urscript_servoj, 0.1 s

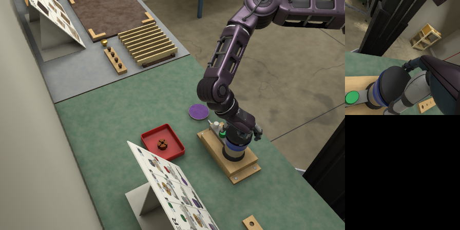R joints 93 43 -117 79 134 -78 -116, 448 -187 147, 0 1 -100, -75 66 1, 81, tips 13 -11 103, 20 89 104, 5 90 105, -8 34 56, -18 32 50. Torso joints 802. Base. Camera 871 156 861, -31 -55 -78, -87 49 0
servoj([1.6179, 0.7499, -2.0477, 1.3850, 2.3386, -1.3681, -2.0261])
rq_move(0)
set_thumb([0.013, -0.011, 0.103])
set_index([0.020, 0.089, 0.104])
set_middle([0.005, 0.090, 0.105])
set_ring([-0.008, 0.034, 0.056])
set_little([-0.018, 0.032, 0.050])
set_torso([0.802])
set_base([0.000, 0.000, 0.0000])

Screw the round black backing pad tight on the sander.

servoj([1.6192, 0.7411, -2.0511, 1.3774, 2.3317, -1.3795, -2.0344])
set_thumb([0.013, -0.011, 0.104])
set_middle([0.005, 0.091, 0.105])
set_little([-0.018, 0.032, 0.049])
